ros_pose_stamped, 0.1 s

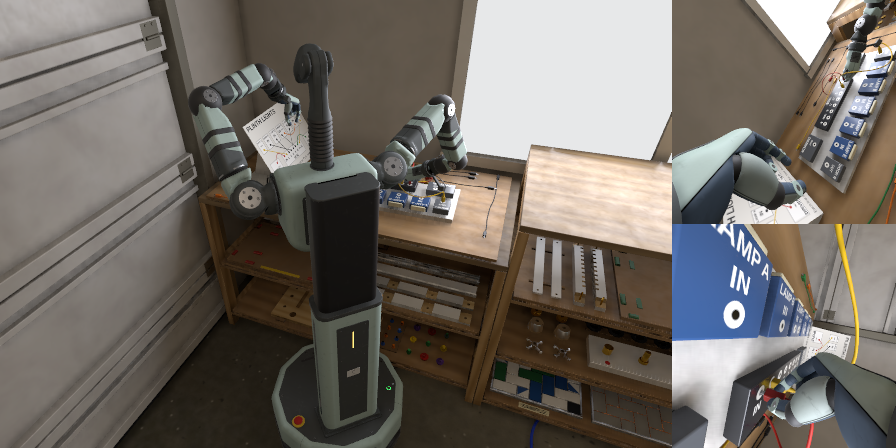R 385 -483 82, 68 -24 -69, 31 95 -2, 0, tips 11 30 104, 13 49 105, 5 38 53, -8 37 46. L 484 -39 378, -1 0 -100, -54 84 0, 13, tips 13 -21 104, 13 -57 105, 5 -37 62, -9 -34 55. Base. Camera -982 333 996, 77 -27 -58, -35 -93 -3
right_pose: {position: {x: 0.3846, y: -0.4833, z: 0.0816}, orientation: {x: 0.140, y: 0.909, z: -0.072, w: 0.385}}
right_gripper: {position: 0.0004}
right_thumb: {thumb_x: 0.0111, thumb_y: 0.0305, thumb_z: 0.1040}
right_index: {index_x: 0.0133, index_y: 0.0489, index_z: 0.1052}
right_middle: {middle_x: 0.0055, middle_y: 0.0380, middle_z: 0.0528}
right_ring: {ring_x: -0.0083, ring_y: 0.0366, ring_z: 0.0465}
left_pose: {position: {x: 0.4835, y: -0.0390, z: 0.3784}, orientation: {x: 0.283, y: -0.959, z: -0.002, w: 0.003}}
left_gripper: {position: 0.0130}
left_thumb: {thumb_x: 0.0126, thumb_y: -0.0215, thumb_z: 0.1044}
left_index: {index_x: 0.0129, index_y: -0.0574, index_z: 0.1053}
left_middle: {middle_x: 0.0053, middle_y: -0.0367, middle_z: 0.0623}
left_ring: {ring_x: -0.0086, ring_y: -0.0335, ring_z: 0.0552}
base: {forward: 0.0000, left: 0.0000, turn_left: 0.000}

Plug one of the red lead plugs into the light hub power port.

right_pose: {position: {x: 0.3843, y: -0.4844, z: 0.0787}, orientation: {x: 0.142, y: 0.909, z: -0.072, w: 0.385}}
right_gripper: {position: 0.0000}
right_thumb: {thumb_x: 0.0161, thumb_y: 0.0455, thumb_z: 0.0980}
right_index: {index_x: 0.0161, index_y: 0.0322, index_z: 0.0984}
right_middle: {middle_x: 0.0054, middle_y: 0.0380, middle_z: 0.0527}
right_ring: {ring_x: -0.0083, ring_y: 0.0366, ring_z: 0.0464}
left_pose: {position: {x: 0.4839, y: -0.0394, z: 0.3782}, orientation: {x: 0.283, y: -0.959, z: -0.002, w: 0.003}}
left_gripper: {position: 0.0134}
left_thumb: {thumb_x: 0.0127, thumb_y: -0.0207, thumb_z: 0.1046}
left_index: {index_x: 0.0129, index_y: -0.0577, index_z: 0.1053}
left_middle: {middle_x: 0.0052, middle_y: -0.0367, middle_z: 0.0624}
left_ring: {ring_x: -0.0086, ring_y: -0.0335, ring_z: 0.0553}
base: {forward: 0.0000, left: 0.0000, turn_left: 0.001}
